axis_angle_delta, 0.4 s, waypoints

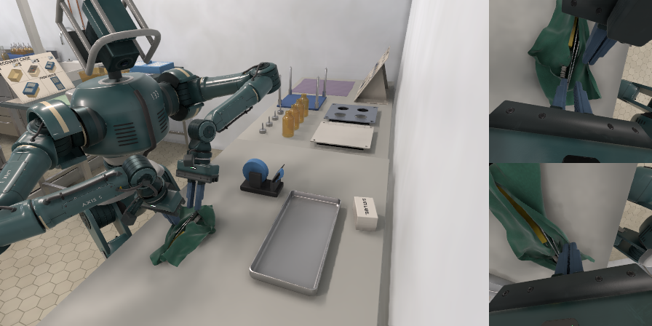R 339 -98 910, -10 37 -92, -96 -26 0, 2. L 346 -30 922, 11 -40 -91, -96 -26 0, 14. Base. Camera 933 -485 1440, -57 67 -48, 77 63 -5

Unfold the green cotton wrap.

right position: 0.0 0.0 0.0; rotation: 0.16 0.46 0.87 0.1; gripper: 0.3
left position: 0.0 -0.1 -0.9; rotation: -0.84 -0.25 -0.48 0.1
